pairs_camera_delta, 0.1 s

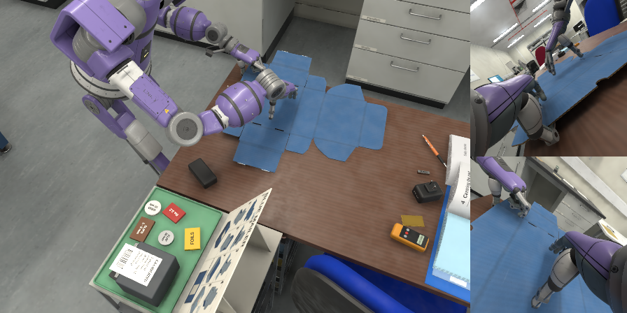R 155 -180 1357, 6 58 81, 54 -71 46, 96, tips 15 -12 123, 21 105 124, 4 107 126, -13 107 121. L 78 -300 1482, 38 70 61, -78 -12 62, 28, tips 16 -17 106, 16 -76 108, 6 -43 75, -10 -41 66. Base. Camera 1771, -4 -60 -80

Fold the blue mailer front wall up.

R: position x=+0 y=+6 z=+9 rotation rx=+0.0 ry=-0.3 rz=-0.4 thumb thumb_x=+0 thumb_y=+0 thumb_z=+0 index index_x=+0 index_y=+0 index_z=+0 middle middle_x=+0 middle_y=+0 middle_z=+0 ring ring_x=+0 ring_y=+0 ring_z=+0 | L: position x=+0 y=+0 z=+0 rotation rx=-0.1 ry=-0.1 rz=+0.0 grip=-1 thumb thumb_x=+0 thumb_y=+0 thumb_z=+0 index index_x=+0 index_y=+0 index_z=+0 middle middle_x=+0 middle_y=+0 middle_z=+0 ring ring_x=+0 ring_y=+0 ring_z=+0 | base forward=+0 left=+0 turn_left=+0.0
